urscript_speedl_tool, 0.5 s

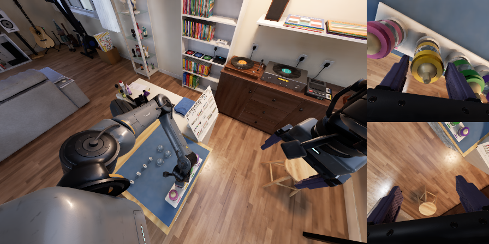R 253 310 97, 0 100 0, -42 0 91, 94. L -11 841 150, 0 100 0, 27 0 96, 64. Base. Camera 1734, 0 81 58, 100 0 0

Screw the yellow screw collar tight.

speedl(in_tool([0.000, 0.000, 0.000, 0.00, 0.00, 0.00]), a=5) # right
rq_move(0) # right
speedl(in_tool([0.000, 0.000, 0.006, 0.00, 0.00, 0.00]), a=5) # left
rq_move(138) # left
set_base([0.000, 0.000, 0.000])
